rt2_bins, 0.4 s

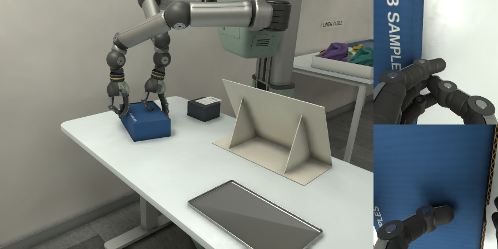R 486 -33 832, 26 1 -97, -96 -4 -26, 50, tips 0 10 129, 23 79 145, 0 78 145, -23 77 145. L 619 -28 832, 0 0 -100, 100 6 0, 0, tips 0 -2 141, 23 2 144, 0 -10 149, -23 0 144. Base. Camera 822 1363 1361, -32 -87 -38, -94 34 2

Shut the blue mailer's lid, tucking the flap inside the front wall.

0 124 128 151 128 128 128 154 128 126 128 128 128 128 128 128 128 128 128 128 129 128 145 128 128 128 234 128 144 131 128 115 129 128 112 132 128 116 130 128 128 128
